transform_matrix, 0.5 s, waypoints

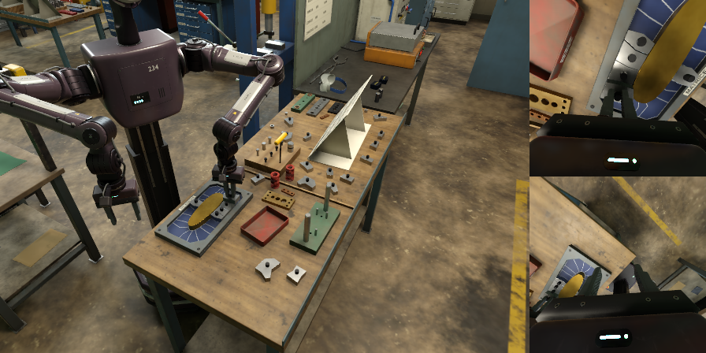R 477 -243 1081, 0 1 -100, -36 -93 -1, 59. L 408 139 924, 0 -1 -100, -72 -69 0, 12. Base. Camera 1315 -316 1826, -64 43 -63, 57 82 -2
right matrix: 0.935 -0.356 0.001 0.477 -0.356 -0.935 0.007 -0.243 -0.001 -0.006 -1.000 1.081; gripper: 0.059
left matrix: 0.693 -0.721 0.004 0.408 -0.721 -0.693 -0.005 0.139 0.006 0.001 -1.000 0.924; gripper: 0.012
base: 0.000 0.000 0.000

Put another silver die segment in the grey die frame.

right matrix: 0.935 -0.356 0.001 0.476 -0.356 -0.935 0.006 -0.242 -0.001 -0.006 -1.000 1.082
left matrix: 0.699 -0.715 -0.002 0.408 -0.715 -0.699 0.003 0.137 -0.004 0.000 -1.000 0.917; gripper: 0.000
